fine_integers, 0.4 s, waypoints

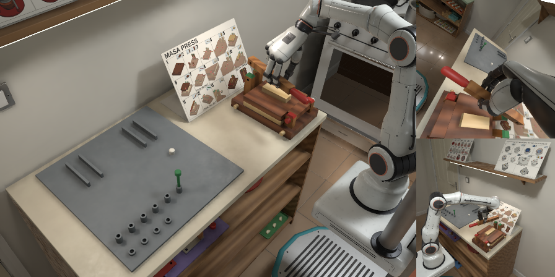R 543 -51 221, 4 0 -100, 19 98 1, 24, tips 21 44 176, 33 89 178, 8 89 178, -14 61 80, -31 60 73. Base. Camera -102 957 1070, 51 -49 -71, -69 -72 1
54318,-5135,22095,2943,30865,89,2400,2116,4353,17625,3327,8878,17765,836,8888,17799,-1449,6097,7958,-3120,5952,7251,0,0,0

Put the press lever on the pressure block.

53916,-9933,20997,105,30993,97,905,2272,6856,16829,3153,7656,17389,781,7505,17204,-1481,6144,7921,-3059,5943,7251,-9,-4,0
